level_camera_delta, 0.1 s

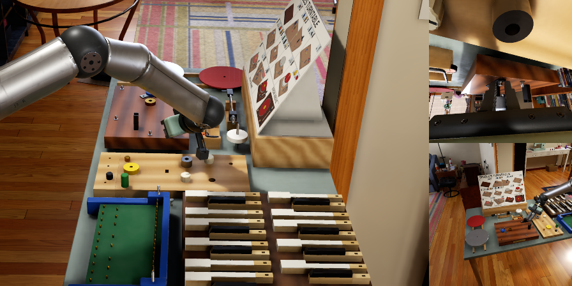R -71 844 1471, -40 62 68, -85 4 -53, 14. Base. Camera 1673, 2 51 86, 100 -5 0

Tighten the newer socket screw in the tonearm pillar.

R500486500501499498500 B500500500
